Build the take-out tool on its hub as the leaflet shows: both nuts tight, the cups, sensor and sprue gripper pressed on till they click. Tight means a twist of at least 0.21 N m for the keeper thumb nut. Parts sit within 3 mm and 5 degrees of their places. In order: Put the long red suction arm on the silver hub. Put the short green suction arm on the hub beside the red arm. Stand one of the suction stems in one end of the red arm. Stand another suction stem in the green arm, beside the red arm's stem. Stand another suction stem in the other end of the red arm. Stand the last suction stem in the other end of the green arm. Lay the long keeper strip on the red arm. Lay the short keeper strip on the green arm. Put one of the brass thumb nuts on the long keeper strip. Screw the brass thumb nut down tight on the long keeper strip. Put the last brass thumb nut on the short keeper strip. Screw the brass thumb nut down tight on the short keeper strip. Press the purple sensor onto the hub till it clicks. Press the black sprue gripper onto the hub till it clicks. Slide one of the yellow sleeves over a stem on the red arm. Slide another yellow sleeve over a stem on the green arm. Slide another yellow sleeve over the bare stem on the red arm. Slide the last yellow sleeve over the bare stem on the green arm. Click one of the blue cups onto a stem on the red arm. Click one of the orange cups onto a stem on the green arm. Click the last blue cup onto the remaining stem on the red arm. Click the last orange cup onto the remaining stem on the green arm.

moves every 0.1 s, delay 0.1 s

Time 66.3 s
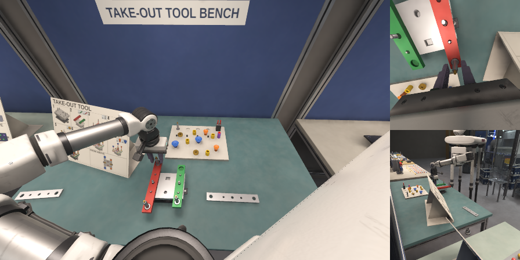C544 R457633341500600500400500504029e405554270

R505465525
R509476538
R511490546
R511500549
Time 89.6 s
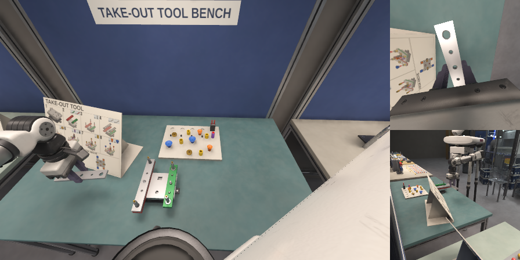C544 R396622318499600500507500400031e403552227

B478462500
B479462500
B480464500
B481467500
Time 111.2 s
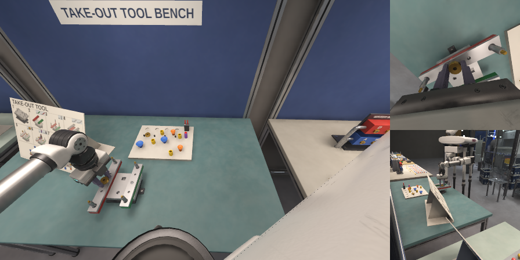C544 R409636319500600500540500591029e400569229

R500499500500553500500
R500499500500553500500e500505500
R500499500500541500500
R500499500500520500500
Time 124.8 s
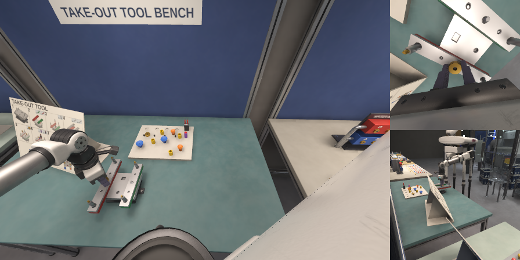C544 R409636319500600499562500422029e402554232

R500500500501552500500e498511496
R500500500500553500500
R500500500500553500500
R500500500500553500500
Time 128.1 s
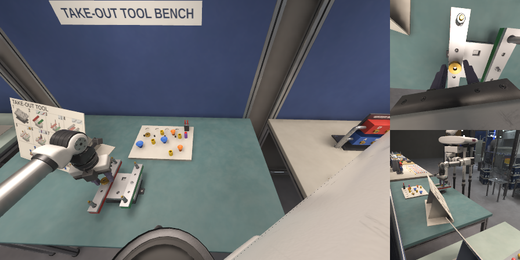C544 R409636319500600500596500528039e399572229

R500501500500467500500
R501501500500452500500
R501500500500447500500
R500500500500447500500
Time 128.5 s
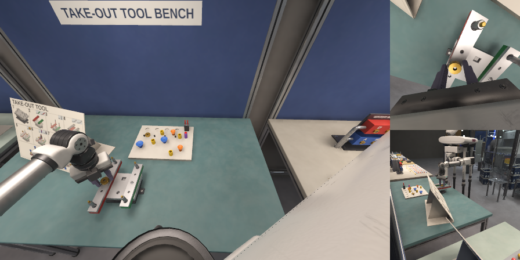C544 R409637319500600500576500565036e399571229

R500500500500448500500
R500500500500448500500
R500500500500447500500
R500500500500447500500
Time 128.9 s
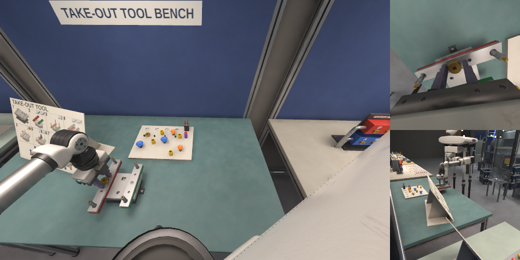C544 R409637319500600500507500600036e399569229

R500500500500447500500
R500500500500447500500
R500500500500447500500
R500500500500448500500e500499499
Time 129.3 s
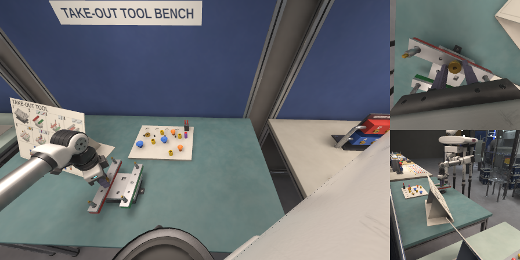C544 R409637319500600500433500575036e400567230

R500500500501448500500
R500500500500447500500
R500500500500447500500
R500500500500447501500
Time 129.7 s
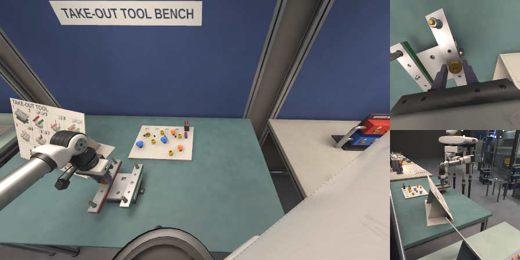C544 R409637319500600500400500505036e400565230

R500500499500447500500
R500500500500448500500
R500500500500448500500
R500500500500447500500
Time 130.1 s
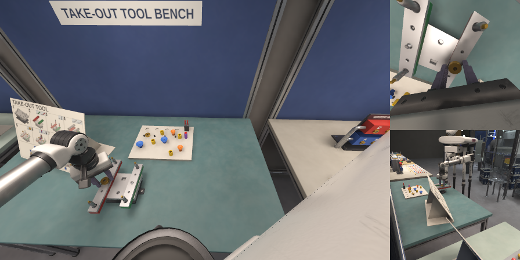C544 R409637319500600500426500432036e400562230

R500500500500447500500
R500500500500447500500
R500500500500447500500e501496501
R500500500500447500500
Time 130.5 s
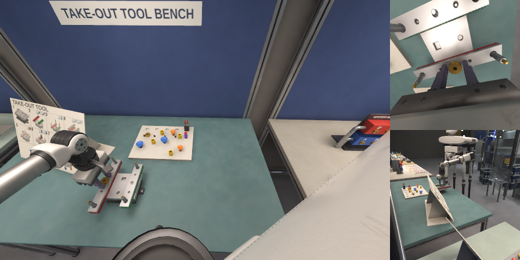C544 R409637319500600500497500400036e401559231

R500499500500448500500
R500499500500460500500
R500500500500480500500
hold
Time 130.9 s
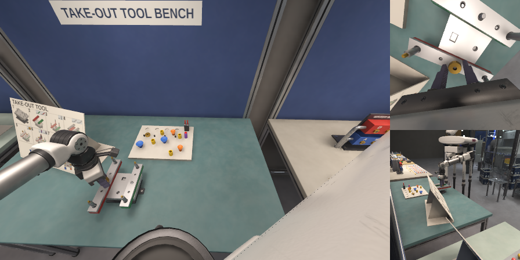C544 R409636319500600500564500423036e401556231

hold
hold
R500500500500500500464
hold
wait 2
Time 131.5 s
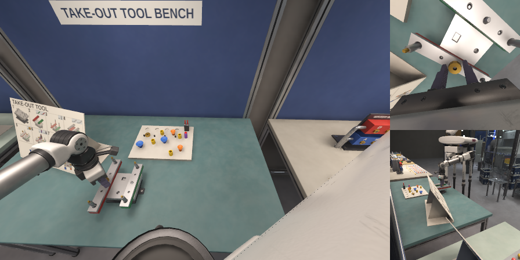C544 R409636319500600500568500426036e402556231

hold
hold
R500500500500513500500
R500500500500534500500
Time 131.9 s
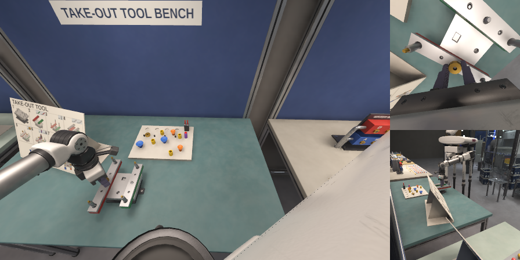C544 R409636319500600500566500425029e402556231

R500500500500549500500
R500500500500553500500
R500500500500554500500
R500500500500554500500
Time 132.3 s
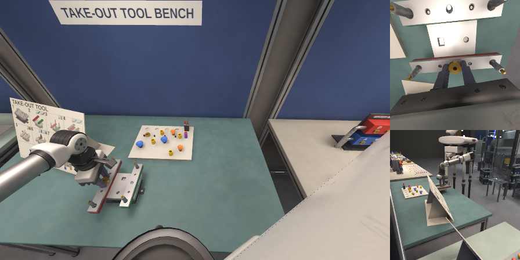C544 R409636319500600500501500400029e401558231

R500500500500554500500
R500500500500554500500e499509499
R500500500500554500500
R500500500500554500500
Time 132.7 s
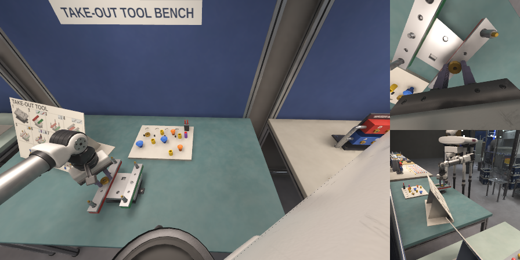C544 R409636319500600500428500431029e400561230

R500500500500554500500
R500500500500554500500
R500500500500554500500
R500500500500554500500
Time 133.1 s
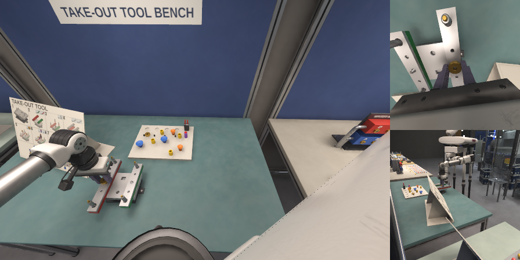C544 R409636319500600500400500505029e400564230

R500500500500554500500
R500500500500554500500
R500500500500555500500
R500500500500555500500
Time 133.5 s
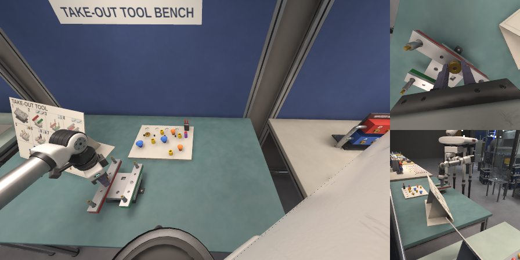C544 R409636319500600500435500576029e400566229

R500500500500554500500
R500500500500554500500
R500500500500554500500e499508499
R500500500500554500500
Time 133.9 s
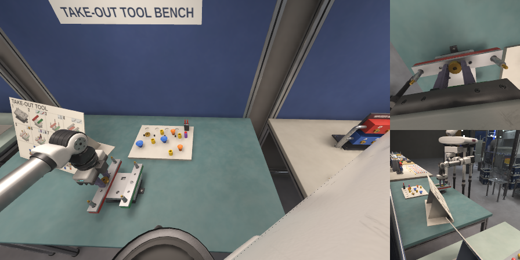C544 R409636319500600500512500599029e400568229

R500500500500554500500
R500500500500554500500
R500500500500542500500
R500500500500521500500
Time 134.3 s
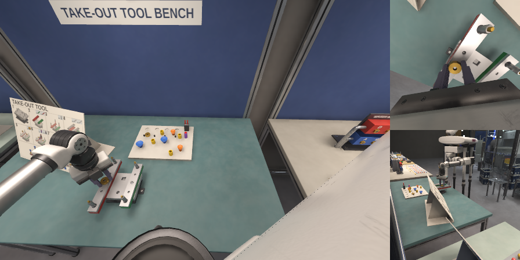C544 R409637319500600500578500562029e399570229

hold
hold
R500500500500512500500
R500500500500522500500
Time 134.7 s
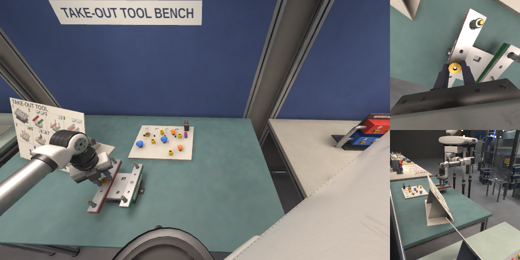C544 R409637319500600500585500552029e399571229

R500500500500516500500
hold
hold
R500500500500502500515
hold
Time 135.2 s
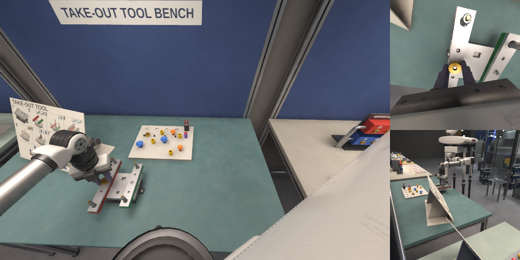C544 R409637319500600500593500536028e399571229

hold
hold
R500497500500500500500
R501483502500497500500
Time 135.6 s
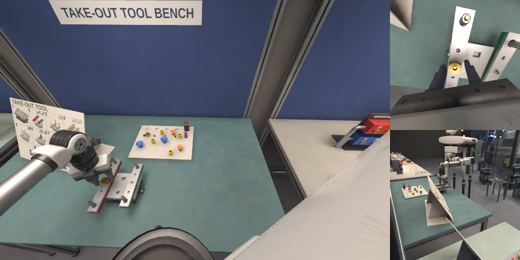C544 R409637319500600500594500535043e399571229

R502469506499492500500
R505466521499478500500
R509471537500465500500
R512481547500462500500
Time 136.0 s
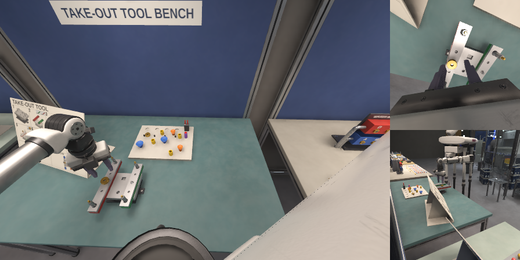C544 R411624326500600500583500556043e399565234

R514490552500465500500
R514498554500469500500
R514504554501471501500
R514508553501472501500
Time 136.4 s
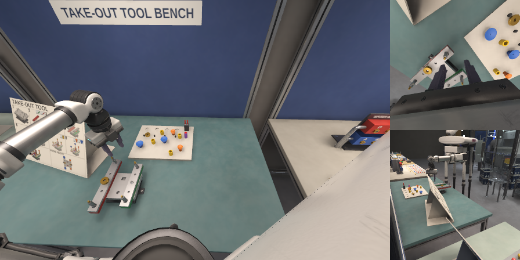C544 R417621348501600499545500589043e400560256

R514510553501473500500
R513513553501473500500
R513516552501473500500
R513519551501472500500
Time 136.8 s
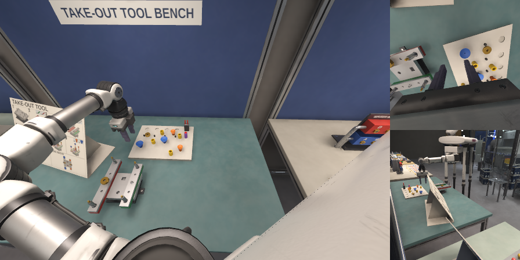C544 R424625371501600499505501600043e406562279

R512523549501470501500
R510526545501467501500
R509528538501467500500
R506527525501477500500
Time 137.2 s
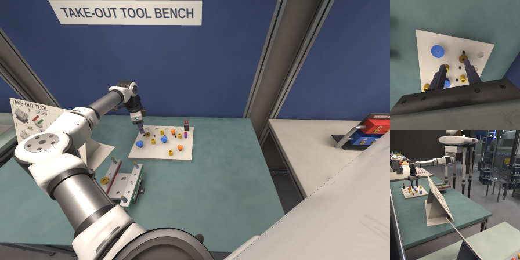C544 R430635391501600500459501591043e417568299

R503522513501489501500
R500512505
hold
R499501500500500500500
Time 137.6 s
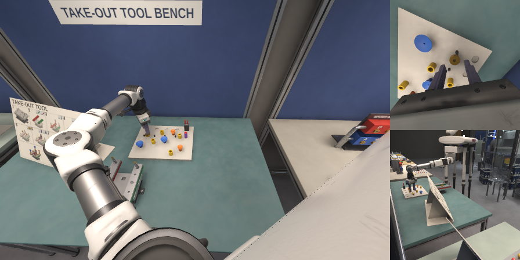C544 R431643396500600500445500583043e422573306

hold
hold
R500512499
R500523499
R500524500
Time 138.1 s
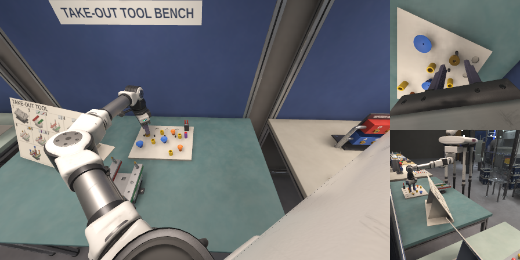C544 R431645396500600500445500583043e422574307

R500518500
R500509500
hold
hold
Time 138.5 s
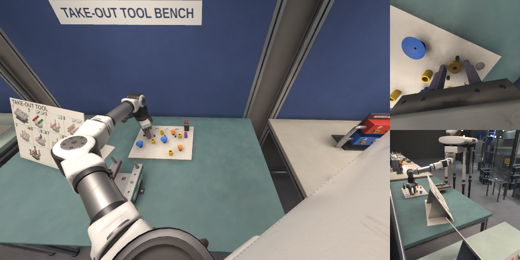C544 R431653396500600500445500583043e423578307

R500500500500500500460
R500500500500500500460
R500500500500500500460
hold
R500500500500500500464
hold
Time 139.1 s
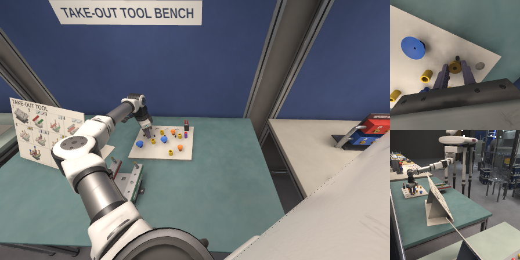C544 R431653396500600500445500583029e423578307

R500497500
R500483499
R500468497500497500500
R501464489500479500500
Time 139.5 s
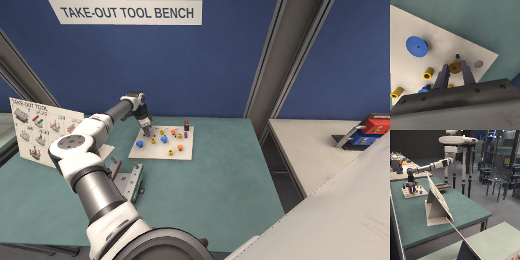C544 R431648396500600500444500583029e422576306

R502468480500461500500
R501471470500451500500
R503473462500449499500
R503476454500449499500
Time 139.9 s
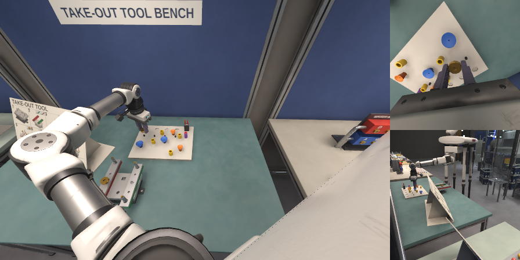C544 R431634386499600501408499538029e417566298

R504478450499450499500
R504481447499451499500
R504484446499452499500
R504486445499453499500e487488451
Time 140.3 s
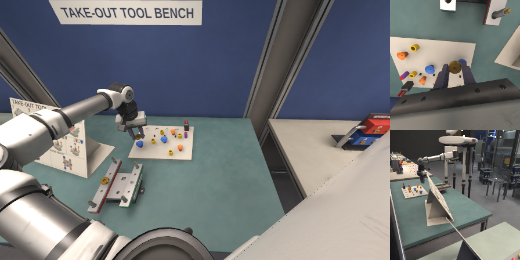C544 R433625364500600501406500466029e409554280

R504489444499452500500e487497450
R504493444499451500500e489503451
R504497446499450500500e494496451
R504502450500449499500e495504453
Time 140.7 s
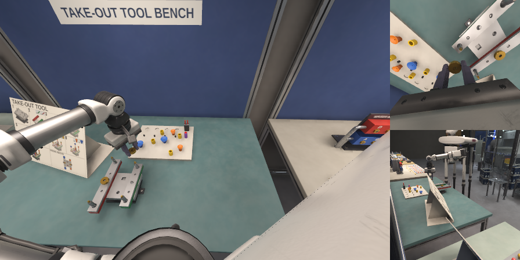C544 R434620341499600500453500412029e403550258

R504507455500448499500e497505457
R503514462499449499500e501499466
R502519470499453500500e503495476
R502521481500469500500
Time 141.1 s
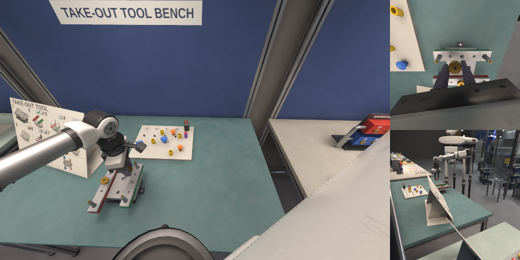C544 R435625322500600500527500404029e402550240

R501520491500486500500
R500513497
hold
hold
